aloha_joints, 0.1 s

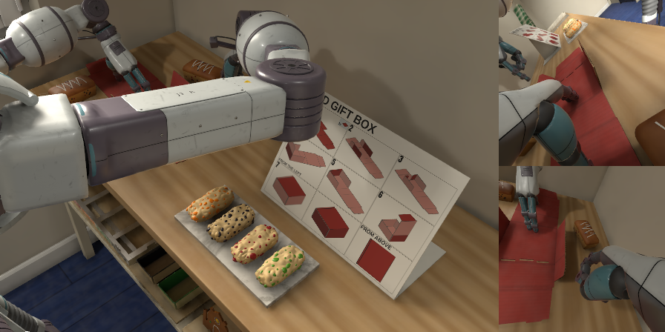R joints 88 24 -97 73 91 -54 1, 753 18 109, -24 -10 -97, 62 75 -23, 0, tips 44 96 117, 40 136 150, 8 50 81. L joints 40 40 -22 72 81 -87 -95, 683 389 14, 18 0 -98, 11 99 2, 119, tips 17 16 151, 33 -148 145, 11 -158 148. Torso joints 565. Base. Camera -119 -759 938, 56 46 -68, 64 -77 0
[0.696, 0.696, -0.376, 1.253, 1.417, -1.517, -1.661, 1.00, 0.017, 0.016, 0.151, 0.033, -0.148, 0.145, 0.011, -0.158, 0.148, 1.536, 0.412, -1.690, 1.281, 1.585, -0.938, 0.021, 0.00, 0.044, 0.096, 0.117, 0.040, 0.136, 0.150, 0.008, 0.050, 0.081, 0.565, 0.000, 0.000, 0.000]

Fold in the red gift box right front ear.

[0.700, 0.692, -0.386, 1.237, 1.406, -1.517, -1.676, 1.00, 0.019, 0.015, 0.151, 0.032, -0.146, 0.146, 0.016, -0.150, 0.152, 1.541, 0.406, -1.692, 1.277, 1.578, -0.942, 0.031, 0.00, 0.044, 0.096, 0.117, 0.041, 0.136, 0.150, 0.008, 0.050, 0.080, 0.564, 0.000, 0.000, 0.000]
